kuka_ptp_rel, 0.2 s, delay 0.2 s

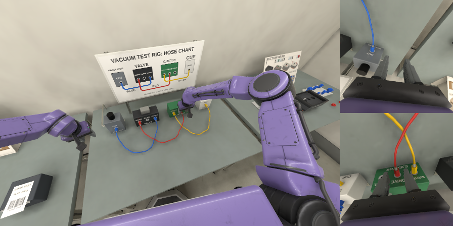R joints 113 24 34 83 -59 -42 49, 624 -196 88, 29 5 -96, -14 99 0, 40. L joints 158 46 4 124 83 49 -123, 471 344 178, 29 10 -95, -34 94 0, 40. Torso joints 806. Base. Head -10 50. Camera 126 -13 697, 63 -11 -77, -18 -98 0

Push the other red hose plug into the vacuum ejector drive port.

R: PTP_REL {A1 6.83, A2 3.20, A3 -1.84, A4 8.64, A5 -2.09, A6 -0.86, A7 3.83}
L: PTP_REL {A1 0.16, A2 0.03, A3 -0.08, A4 0.06, A5 0.04, A6 0.04, A7 -0.08}
